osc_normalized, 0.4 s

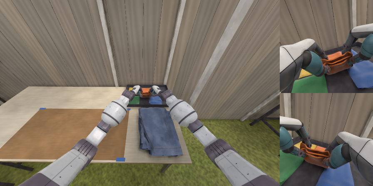R 834 -109 892, 33 39 -86, 94 -1 35, 4, tips 21 48 154, 30 71 156, 6 72 154. L 837 -14 893, 33 -39 -86, -93 0 -36, 5, tips 21 -48 153, 30 -73 155, 5 -73 154. Base. Head 0 42. Camera 121 0 1549, 74 0 -67, 0 -100 0

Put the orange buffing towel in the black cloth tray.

[-0.084, 0.003, -0.132, 0.001, 0.027, -0.001, 1.00, 0.000, 0.000, 0.000, 0.000, 0.000, 0.000, 0.000, 0.000, 0.000, -0.083, -0.002, -0.136, -0.001, 0.028, 0.000, 1.00, 0.000, 0.000, 0.000, 0.000, 0.000, 0.000, 0.000, 0.000, 0.000, 0.000, 0.000, 0.000, 0.000, 0.000]
